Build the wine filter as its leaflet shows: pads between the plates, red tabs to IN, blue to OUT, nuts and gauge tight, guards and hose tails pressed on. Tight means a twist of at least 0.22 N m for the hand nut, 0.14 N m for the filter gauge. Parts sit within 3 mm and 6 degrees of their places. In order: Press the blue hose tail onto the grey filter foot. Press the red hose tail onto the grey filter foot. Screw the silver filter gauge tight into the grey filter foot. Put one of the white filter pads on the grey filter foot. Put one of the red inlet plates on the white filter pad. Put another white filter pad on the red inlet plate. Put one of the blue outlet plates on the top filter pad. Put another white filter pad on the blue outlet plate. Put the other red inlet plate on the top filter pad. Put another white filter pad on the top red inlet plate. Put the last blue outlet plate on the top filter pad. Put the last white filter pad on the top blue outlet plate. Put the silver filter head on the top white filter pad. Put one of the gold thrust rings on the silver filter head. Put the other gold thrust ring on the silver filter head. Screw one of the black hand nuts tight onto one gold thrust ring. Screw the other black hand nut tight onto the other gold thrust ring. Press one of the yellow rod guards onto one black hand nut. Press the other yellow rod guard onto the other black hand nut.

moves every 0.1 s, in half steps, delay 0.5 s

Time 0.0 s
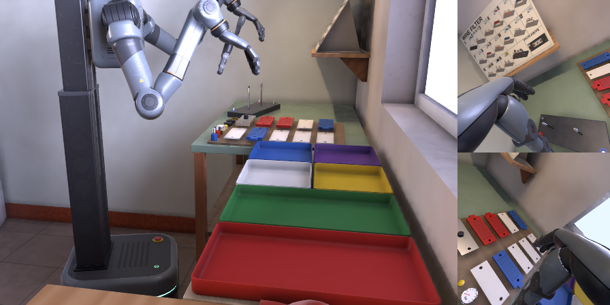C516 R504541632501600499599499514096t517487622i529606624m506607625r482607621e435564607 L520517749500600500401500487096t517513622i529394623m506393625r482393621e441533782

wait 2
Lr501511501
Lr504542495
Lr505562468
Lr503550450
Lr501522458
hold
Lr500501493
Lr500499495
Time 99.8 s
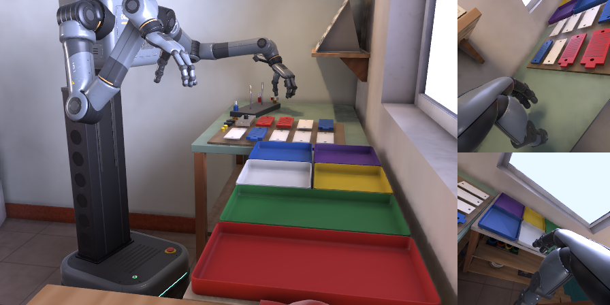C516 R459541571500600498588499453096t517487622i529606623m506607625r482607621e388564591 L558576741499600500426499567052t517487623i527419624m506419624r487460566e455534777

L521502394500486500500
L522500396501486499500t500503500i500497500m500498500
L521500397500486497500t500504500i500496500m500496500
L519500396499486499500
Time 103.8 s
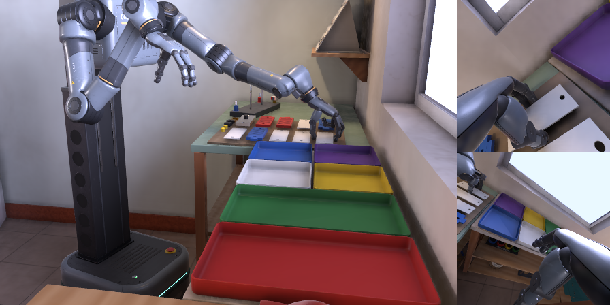C516 R459541570500600498588499453096t517487622i529606623m506607625r482607621e388564591 L581593622499600500402499521053t517488624i527419625m506418625r487460566e489534688

Lr500500497
hold
Lr500499497
hold
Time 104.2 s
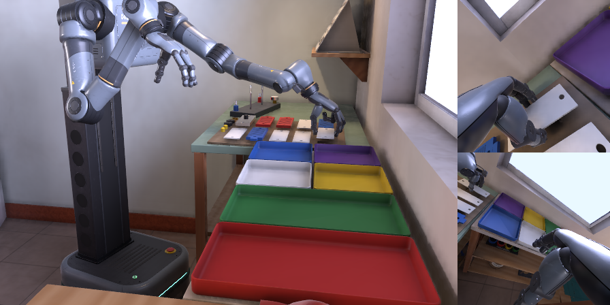C516 R459541570500600498588499453096t517487622i529606623m506607625r482607621e388564591 L581587622500600500402500521052t516487624i527419625m506418624r487460563e490534689

hold
L497484511r500499499
L492468527
L483460552500502500500
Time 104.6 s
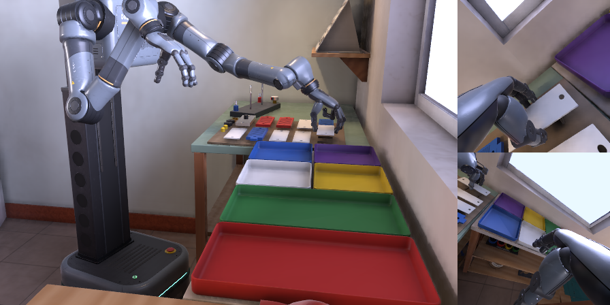C516 R459541570500600498588499453096t517487622i529606623m506607625r482607621e388564591 L581586622499600500402499521051t516487624i527420624m506419624r487460559e491534690

L473458573499504501500r500499499e499538592
L467460587499504501500e493536603
L464466595501506501500
L464476598501506501500
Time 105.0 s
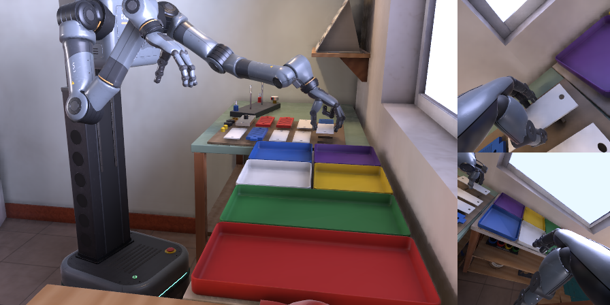C516 R459541570500600498588499453096t517487622i529606623m506607625r482607621e388564591 L580582625500600500402500521051t516487624i527420624m506419624r487458557e491536694

L464482598501506501500
L461486598501506501500
L459486599501508501500
L461486601500506503500
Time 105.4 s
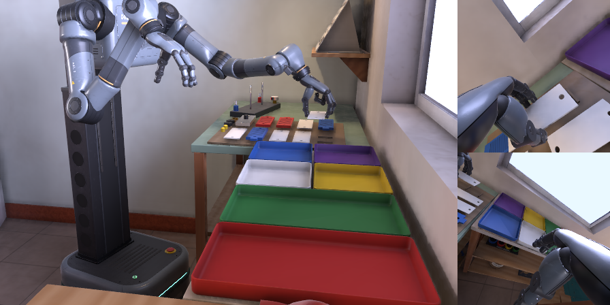C516 R459541571500600498589499453096t517487622i529606623m506607625r482607621e388564591 L574575641500600499403500524051t516487624i527420624m506419624r486457556e489544715

L464486598500506503500
L464488598501506501500
L464490601501506501500
L465488602501506501500
